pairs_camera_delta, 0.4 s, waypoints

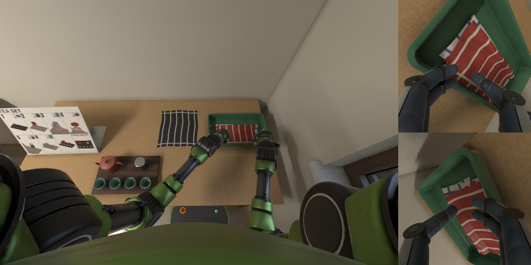R 344 23 907, 10 -7 99, -38 92 10, 21, tips 0 -20 145, 12 18 147, -12 18 146. L 141 26 905, 24 5 97, 73 -67 -15, 21, tips 0 20 146, 12 -18 146, -12 -18 146. Base. Camera 1655, 0 -48 -87

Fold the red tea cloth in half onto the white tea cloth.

R: position x=-6 y=+4 z=-68 rotation rx=-5.6 ry=+0.3 rz=+4.4 grip=+2 thumb thumb_x=+0 thumb_y=-2 thumb_z=+0 index index_x=+0 index_y=+3 index_z=+0 middle middle_x=+0 middle_y=+3 middle_z=+0 | L: position x=-18 y=+2 z=-66 rotation rx=-2.6 ry=-3.0 rz=+6.4 grip=+3 thumb thumb_x=+0 thumb_y=+1 thumb_z=+0 index index_x=+0 index_y=-2 index_z=+0 middle middle_x=+0 middle_y=-2 middle_z=+0 | base forward=+0 left=+0 turn_left=+0.0
